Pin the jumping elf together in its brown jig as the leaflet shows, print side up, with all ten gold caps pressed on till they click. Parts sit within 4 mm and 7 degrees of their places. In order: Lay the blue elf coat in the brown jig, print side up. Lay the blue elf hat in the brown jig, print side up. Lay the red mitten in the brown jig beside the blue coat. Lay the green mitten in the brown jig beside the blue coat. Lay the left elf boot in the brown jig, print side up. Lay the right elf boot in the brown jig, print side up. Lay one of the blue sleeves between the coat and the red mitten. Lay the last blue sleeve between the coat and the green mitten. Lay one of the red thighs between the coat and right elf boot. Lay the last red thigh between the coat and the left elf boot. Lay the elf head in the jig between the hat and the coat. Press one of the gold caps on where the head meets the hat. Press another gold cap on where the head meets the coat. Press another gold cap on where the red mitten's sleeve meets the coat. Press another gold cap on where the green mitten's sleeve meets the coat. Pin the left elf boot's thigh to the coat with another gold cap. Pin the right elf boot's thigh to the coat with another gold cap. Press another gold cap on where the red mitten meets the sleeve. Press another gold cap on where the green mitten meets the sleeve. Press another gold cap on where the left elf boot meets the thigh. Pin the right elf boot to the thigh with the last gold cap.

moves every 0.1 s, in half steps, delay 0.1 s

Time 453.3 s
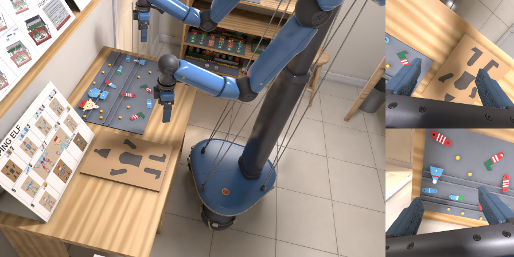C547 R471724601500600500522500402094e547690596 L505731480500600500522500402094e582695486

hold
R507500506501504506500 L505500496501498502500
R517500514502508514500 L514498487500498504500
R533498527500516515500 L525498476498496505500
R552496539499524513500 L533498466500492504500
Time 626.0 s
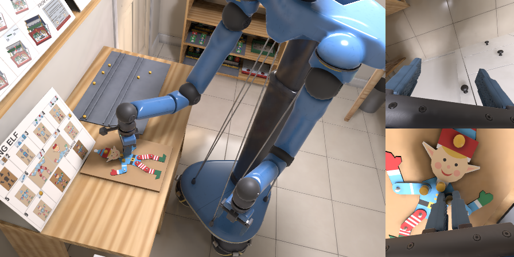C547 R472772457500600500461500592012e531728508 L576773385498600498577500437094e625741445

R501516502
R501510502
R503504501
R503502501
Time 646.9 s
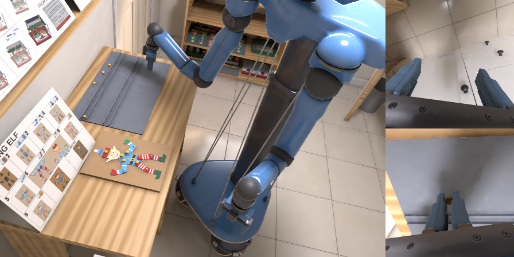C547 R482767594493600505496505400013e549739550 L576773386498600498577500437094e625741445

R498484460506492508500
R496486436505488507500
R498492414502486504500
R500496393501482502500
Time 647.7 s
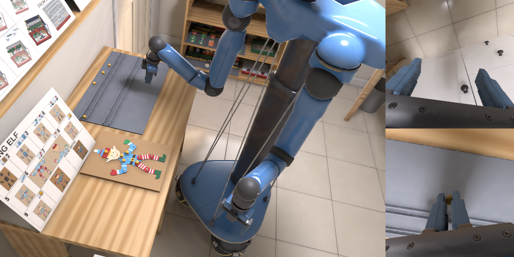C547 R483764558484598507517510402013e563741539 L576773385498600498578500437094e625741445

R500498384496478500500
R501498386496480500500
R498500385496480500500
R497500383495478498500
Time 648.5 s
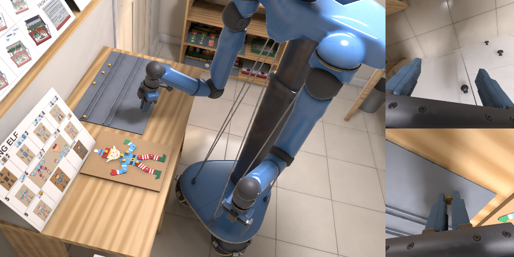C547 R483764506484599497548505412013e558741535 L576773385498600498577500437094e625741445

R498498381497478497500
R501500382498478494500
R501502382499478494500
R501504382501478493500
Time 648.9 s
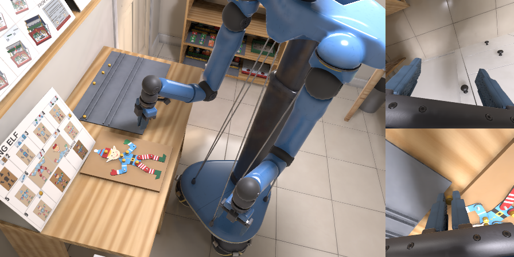C547 R483764480487599494561503421013e548739525 L576773385498600498578500437094e625741445

R501506391502482490500
R501508408506484489500
R502512429508486488500
R503514451509490490500
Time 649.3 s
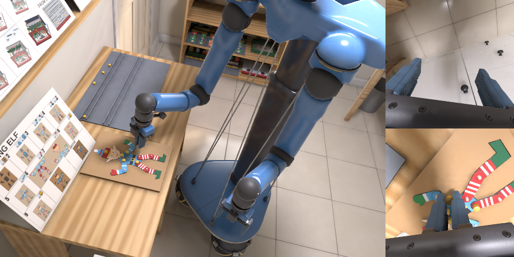C547 R484766458495600497572501430013e539733512 L576773385498600498578500437094e625741445

R503514471506494493500
R502512484
R500508491
hold
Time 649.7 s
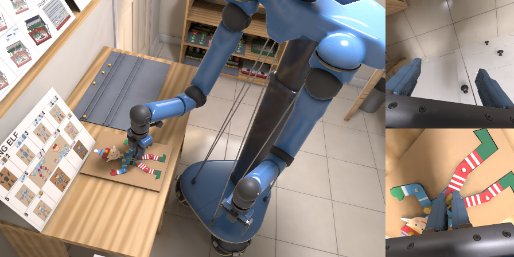C547 R484769452500600501574500433013e538731508 L576773385498600498577500437094e625741445

hold
hold
R501504502
R501506502
R501510502
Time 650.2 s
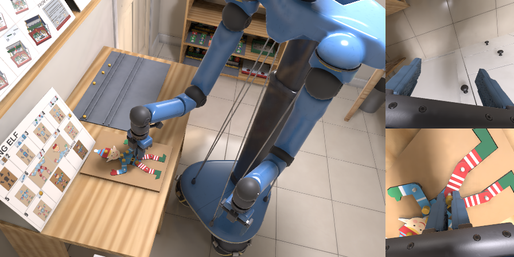C547 R484770452500600500574500433013e538731508 L576773385498600498578500437094e625741445

R500512500
R500514500
R500514500
R501514502
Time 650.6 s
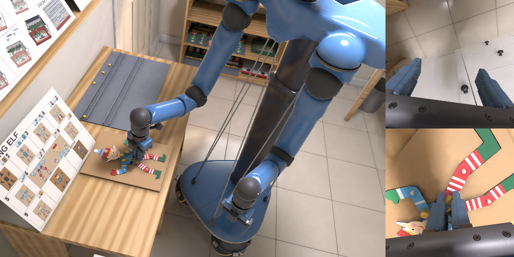C547 R484772452500600500574500433013e538732509 L576773385498600498577500437094e625741445

R500516500
R500510500
R500504500
R500502500
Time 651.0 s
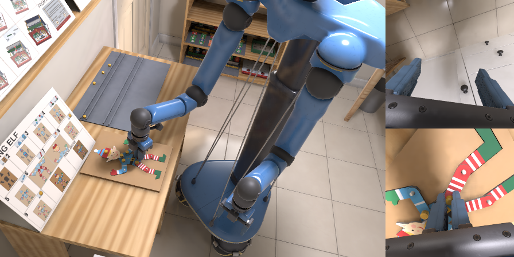C547 R485772452499600500574500433013e538732509 L576773386498600498577500437094e625741445

hold
hold
R500502500500500500515
R500502500500500500512
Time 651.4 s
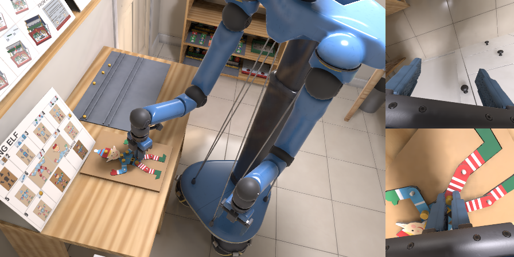C547 R485772452500600500574500433013e538732509 L576773386498600498578500437094e625741445

hold
hold
hold
hold
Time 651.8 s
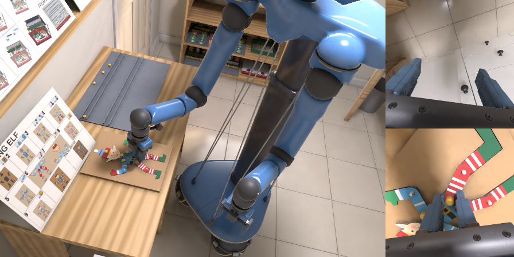C547 R484773452500600500574500433025e538732509 L576773385498600498578500437094e625741445

hold
R500494500
R500488500
R500480500
R500476500
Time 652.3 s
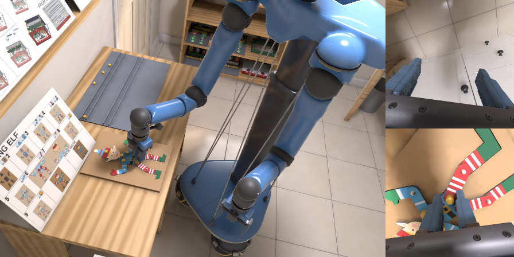C547 R485771452500600500574500433025e538731508 L576773385498600498578500437094e625741445

R502472499498500501500
R501470497
R500480500498500501500
hold
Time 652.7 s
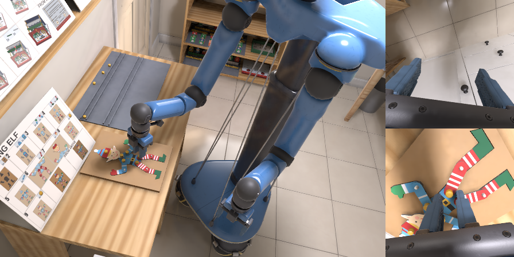C547 R485765452499600499574500433025e537731508 L576773385498600498578500437094e625741445

hold
hold
R491500508499496503500
R477498517497494503500
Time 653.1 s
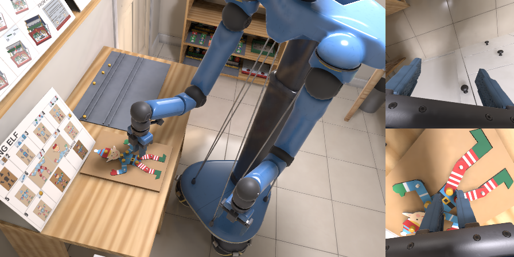C547 R484765453498600498575500434025e537731508 L576773385498600498578500437094e625741445

R459498531499494503500
R443498544500490500500
R428498555503486497500
R420498563503486497500
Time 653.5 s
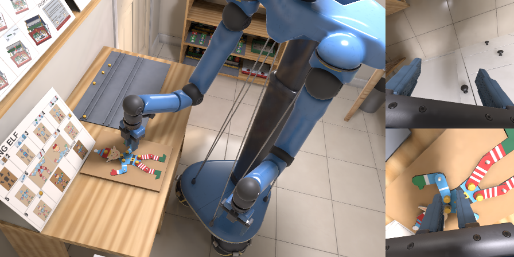C547 R472764462499600498580500440025e532730511 L576773385498600498577500437094e625741445

R418498566502486499500
R418498566503484501500
R418498566503484501500
R418498566500484500500
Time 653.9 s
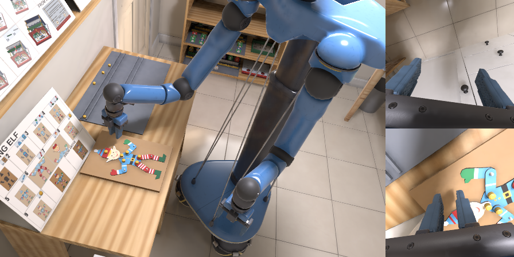C547 R453764476500600499586500450025e521725514 L576773385498600498578500437094e625741445

R416500567500484500500
R416500567501484502500
R416502567501484502500
R418504566501484502500
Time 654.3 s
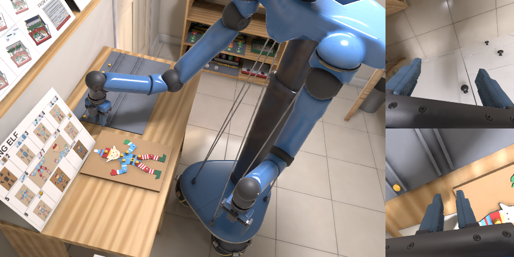C547 R434765491500600499592500461025e508718518 L576773385498600498578500437094e625741445

R428504560501486502500
R439506550501490502500
R454510535500492500500
R470512522500494500500
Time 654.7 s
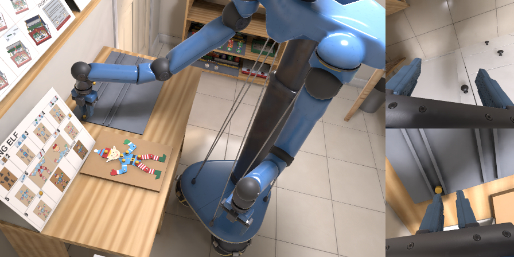C547 R420767502501600499595499469025e498708522 L576773386498600498577500437094e625741445

R482510510
R491508504
R496504502501500502500
hold
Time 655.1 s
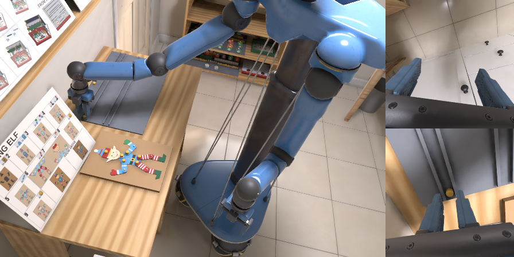C547 R418769504500600500596500471025e495705522 L576773385498600498578500437094e625741445

hold
hold
R503508501
R503518501
R500522500
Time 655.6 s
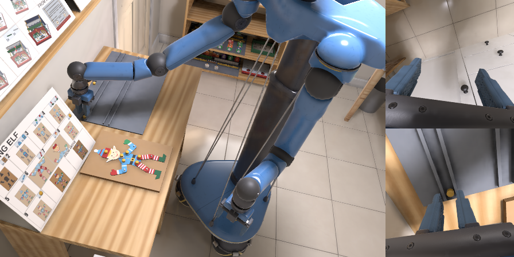C547 R418770504500600500596500471025e496705522 L576773385498600498578500437094e625741445

R498518501
R500512500
R500508500
hold
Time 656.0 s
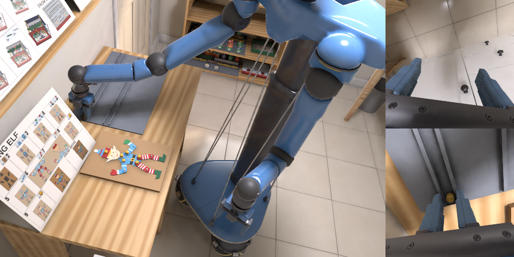C547 R418774504500600500596500471025e495704522 L576773385498600498578500437094e625741445

hold
hold
R500502500500500500475
hold
hold
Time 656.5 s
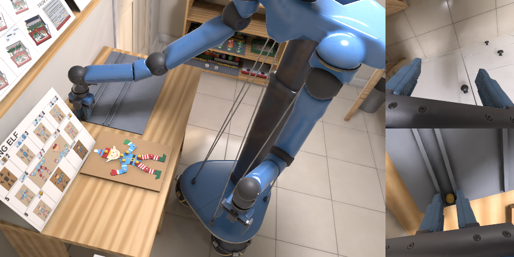C547 R418774504500600500596500471022e495704522 L576773385498600498578500437094e625741445

hold
hold
hold
R500498500
R500494500
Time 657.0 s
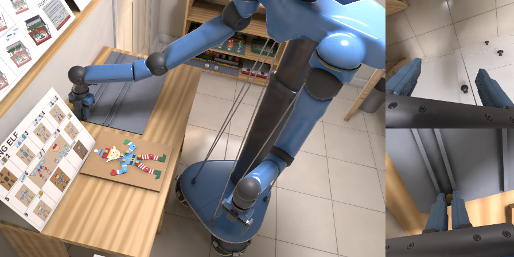C547 R418774504500600500596500471012e495704522 L576773385498600498578500437094e625741445

R500484500
R500476500
R500470500
R501466502
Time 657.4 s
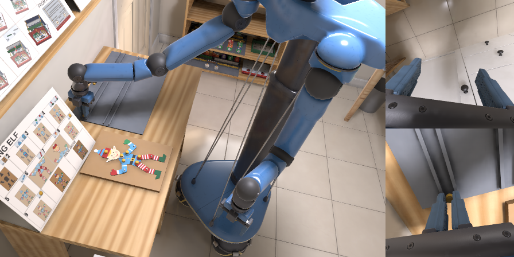C547 R418769504500600500596500471012e496705522 L576773385498600498577500437094e625741445

R501474502
R501488502
R500498500
hold
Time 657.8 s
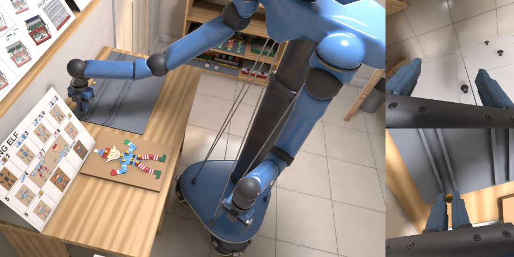C547 R418766504500600500596500471012e496705522 L576773385498600498578500437094e625741445

hold
R514496492
R531492482
R553494471
R569496457
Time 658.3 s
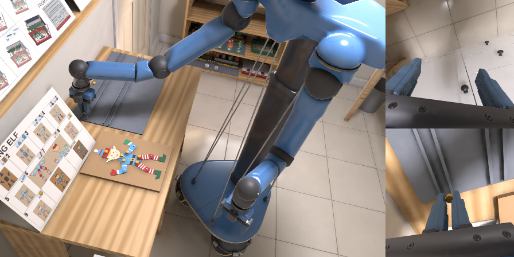C547 R422765501499600500596500471012e501712521 L576773385498600498578500437094e625741445

R580498443
R584498433
R584500427
R580502424
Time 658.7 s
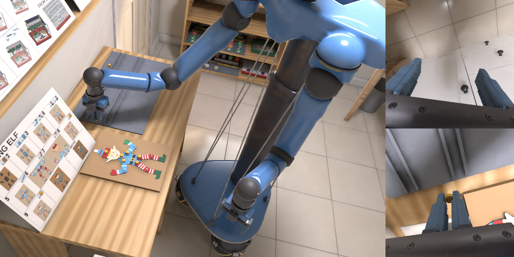C547 R440764489499600500596501471012e515722517 L576773385498600498578500437094e625741445

R575502417
R568500411
R562500408
R556502404
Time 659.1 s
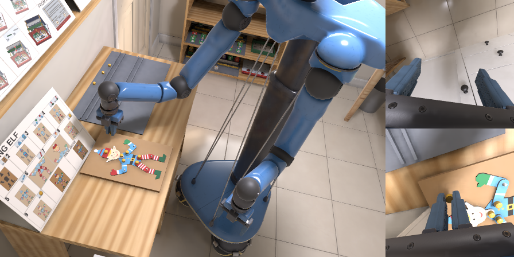C547 R456764470499600500596501471012e523725510 L576773385498600498578500437094e625741445

R553504401
R546504399
R538504407
R530504419
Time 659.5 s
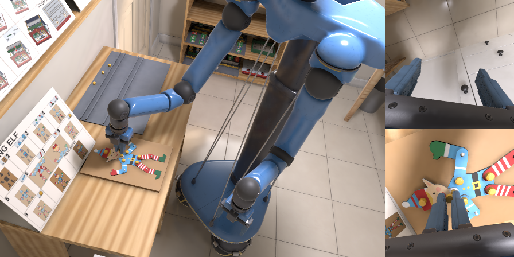C547 R467765448500600500596500471012e525722500 L576773385498600498578500437094e625741445

R521506438
R513508460
R508508477
R502506488
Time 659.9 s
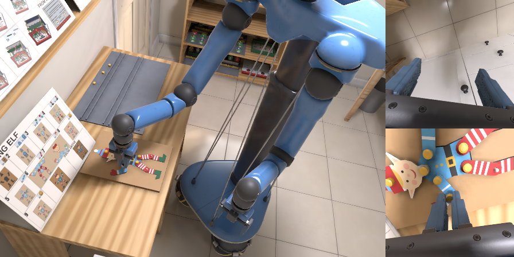C547 R472767436500600500596500471012e525718494 L576773385498600498577500437094e625741445

R501504497
hold
hold
hold
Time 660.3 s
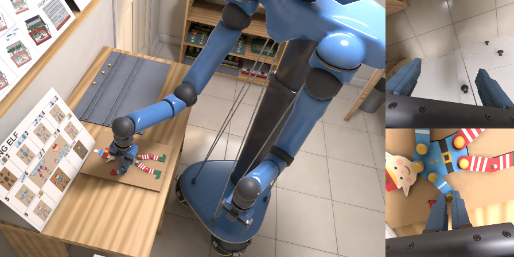C547 R472768435500600500596500471012e525718494 L576773385498600498578500437094e625741445

R500504500
R500508500
R500510500
R501512502
R503514501
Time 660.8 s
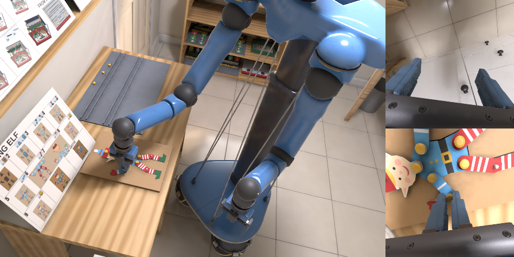C547 R472770435500600500596500471012e526718494 L576773385498600498578500437094e625741445

R503516501
R501516502
R501518502
R501512502
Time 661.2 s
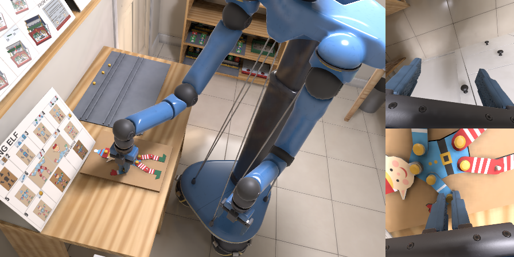C547 R472771435499600499596501471012e526719494 L576773386498600498577500437094e625741445

R501504502
hold
R501504502
hold
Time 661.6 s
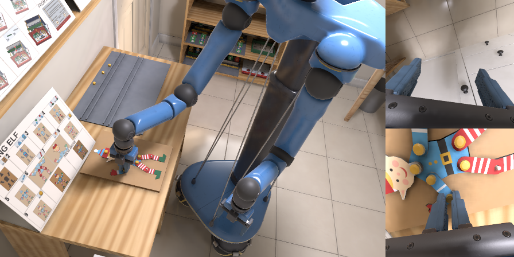C547 R472771435500600500596500471012e526719494 L576773385498600498578500437094e625741445

hold
R500504500502500499514
R500504500502500499512
hold
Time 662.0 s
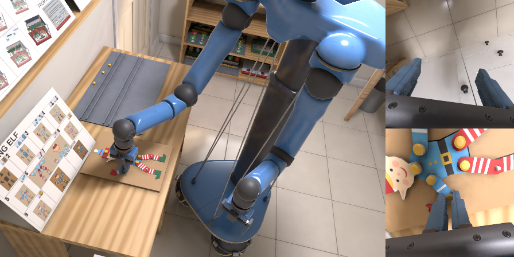C547 R472771435500600500596500471012e526718494 L576773386498600498578500437094e625741445

hold
hold
hold
R501494502
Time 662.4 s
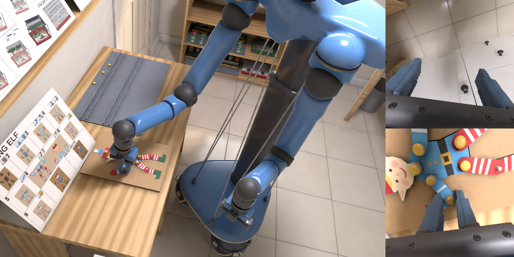C547 R472772435500600500596500471024e526718494 L576773385498600498577500437094e625741445

R501490502
R502486499
R502478499
R500472500
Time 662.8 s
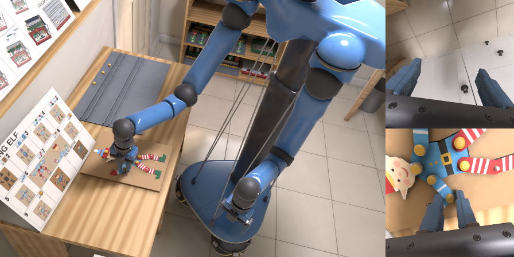C547 R472769435500600500596500471024e526718494 L576773385498600498578500437094e625741445

R500468500
R501474502
hold
hold
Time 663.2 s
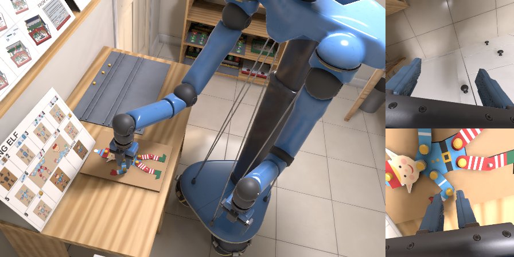C547 R472763435500600500596500471024e525718493 L576773385498600498578500437094e625741445

hold
R495502513500504500500
R489504531500510500500
R484504553500516500500
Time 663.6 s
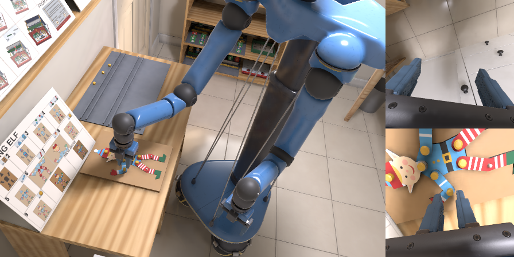C547 R471764437500600500595500469024e525719495 L576773385498600498578500437094e625741445

R479502572500522500500
R470502592500528500500
R464500603500532500500
R462498608500534500500
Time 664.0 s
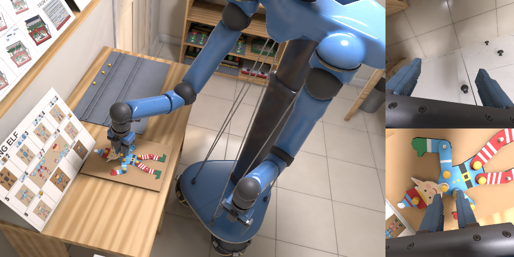C547 R465764455500600500587500452024e525725506 L576773385498600498577500437094e625741445

R463498610500532500500
R464500609500532500500
R466500608501534502500
R467500610499534503500
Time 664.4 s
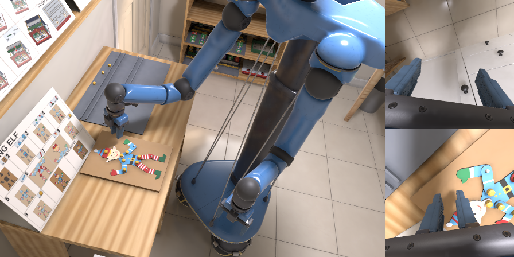C547 R457764479500600499572500431024e525728517 L576773385498600498578500437094e625741445

R466498613499534503500
R465498615501534502500
R464500614502534499500
R465502611501532497500
